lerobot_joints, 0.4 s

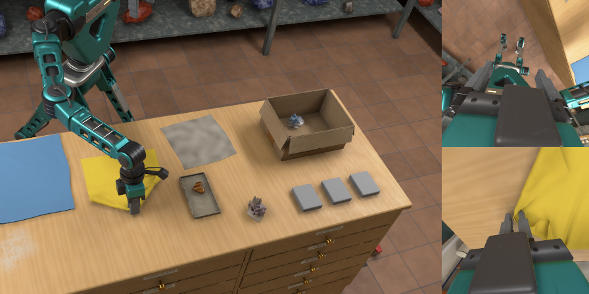R joints 90 51 -89 41 -95 83 -54, 567 -537 16, 11 -10 -99, -70 70 -15, 16. L joints 145 11 -93 89 -36 98 -99, 282 -21 317, 0 0 -100, 0 -100 0, 94. Torso joints 132. Camera 1009 -1305 1319, -18 64 -74, 90 42 14
{"right_j1.pos": 89.9, "right_j2.pos": 50.6, "right_j3.pos": -89.2, "right_j4.pos": 40.9, "right_j5.pos": -95.1, "right_j6.pos": 83.4, "right_j7.pos": -54.1, "right_grip.pos": 17, "left_j1.pos": 144.8, "left_j2.pos": 10.7, "left_j3.pos": -92.7, "left_j4.pos": 88.7, "left_j5.pos": -36.0, "left_j6.pos": 98.1, "left_j7.pos": -99.2, "left_grip.pos": 100, "t1.pos": 132.3}

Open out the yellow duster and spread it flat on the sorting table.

{"right_j1.pos": 90.8, "right_j2.pos": 51.0, "right_j3.pos": -89.8, "right_j4.pos": 42.2, "right_j5.pos": -97.9, "right_j6.pos": 80.4, "right_j7.pos": -52.9, "right_grip.pos": 21, "left_j1.pos": 144.8, "left_j2.pos": 10.8, "left_j3.pos": -92.7, "left_j4.pos": 88.7, "left_j5.pos": -36.0, "left_j6.pos": 98.1, "left_j7.pos": -99.2, "left_grip.pos": 100, "t1.pos": 132.3}
